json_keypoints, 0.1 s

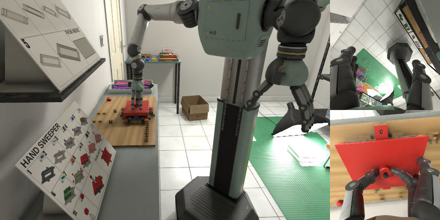R 264 -461 898, 7 1 -100, 69 72 6, 25, tips 0 -22 144, 23 79 145, 0 21 146, -23 78 145. L 455 359 1158, 0 0 -100, 0 -100 0, 126, tips 0 76 145, 23 -74 147, 0 -74 147, -23 -74 147. Base. Camera 1032 502 1400, -66 -63 -41, -69 72 0
{"right": {"points": [255.3, -462.7, 1017.4, 248.2, -477.5, 896.4, 279.2, -445.4, 898.9], "thumb": [0.0, -21.6, 144.2], "index": [23.0, 78.6, 145.0], "middle": [0.0, 20.7, 145.9], "ring": [-23.0, 77.8, 145.3]}, "left": {"points": [455.2, 358.8, 1278.5, 455.0, 285.8, 1158.5, 454.9, 431.9, 1158.5], "thumb": [0.0, 75.7, 144.9], "index": [23.0, -74.1, 146.5], "middle": [0.0, -74.1, 146.5], "ring": [-23.0, -74.1, 146.5]}, "base": [0.0, 0.0, 0.000]}

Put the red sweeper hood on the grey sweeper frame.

{"right": {"points": [253.4, -463.5, 1016.4, 253.4, -472.8, 895.9, 274.3, -451.2, 897.9], "thumb": [0.0, -6.9, 139.1], "index": [23.0, 78.3, 145.2], "middle": [0.0, -2.2, 137.0], "ring": [-23.0, 77.5, 145.4]}, "left": {"points": [455.0, 359.0, 1278.6, 454.7, 285.8, 1158.7, 454.7, 431.9, 1158.5]}, "base": [0.0, -0.2, 0.000]}
